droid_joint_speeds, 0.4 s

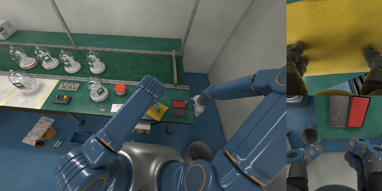R joints 24 38 5 117 -69 19 43, 439 -290 174, 17 0 -98, 98 0 17, 40, tips 0 -32 116, 15 30 118, -15 31 118. L joints -33 90 -32 73 30 32 60, 504 -19 23, 0 0 -100, -54 -84 0, 100, tips 0 62 116, 15 -60 117, -15 -61 117. Torso joints 275. Camera 51 8 848, 56 6 -83, 10 -99 0

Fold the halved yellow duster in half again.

[0.00, 0.00, 0.00, 0.00, 0.00, 0.00, 0.00, 0.65, 0.000, 0.000, 0.000, 0.000, 0.000, 0.000, 0.000, 0.000, 0.000, 0.01, -0.01, 0.01, 0.02, -0.03, -0.03, -0.07, 0.13, 0.000, 0.000, 0.000, 0.000, 0.000, 0.000, 0.000, 0.000, 0.000, 0.000]
